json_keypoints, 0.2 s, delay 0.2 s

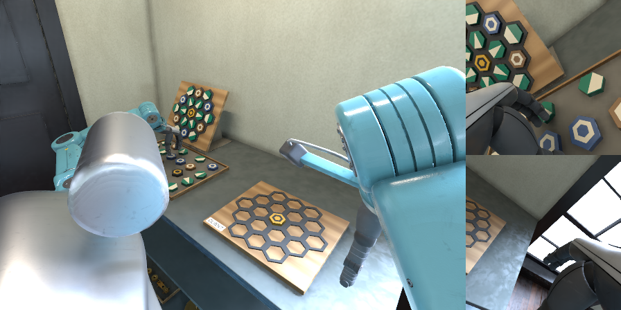R 481 -297 296, 0 0 -100, 100 0 0, 96, tips 15 -12 123, 21 106 124, 4 106 125. L 543 573 59, 0 -1 -100, -85 -53 0, 48, tips 15 -15 124, 21 -78 125, 4 -78 125. Base. Camera 199 -374 550, 51 73 -46, 83 -56 3
{"right": {"points": [481.4, -297.3, 415.7, 423.4, -297.3, 295.7, 539.4, -297.2, 295.8], "thumb": [15.1, -11.9, 123.1], "index": [21.2, 105.6, 124.3], "middle": [4.1, 106.2, 125.3]}, "left": {"points": [543.1, 573.9, 179.4, 514.5, 555.2, 59.4, 572.0, 591.1, 59.3], "thumb": [15.1, -15.3, 124.2], "index": [21.4, -77.9, 125.1], "middle": [4.1, -78.5, 125.1]}, "base": [0.0, 0.0, 0.000]}

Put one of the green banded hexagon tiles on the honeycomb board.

{"right": {"points": [481.6, -297.2, 415.6, 423.6, -297.3, 295.6, 539.6, -297.3, 295.6]}, "left": {"points": [530.8, 640.8, 170.6, 504.1, 619.7, 50.5, 557.6, 662.2, 50.6], "thumb": [14.9, -15.5, 124.2], "index": [21.3, -77.7, 125.1], "middle": [4.1, -78.6, 125.1]}, "base": [0.0, 0.1, 0.000]}
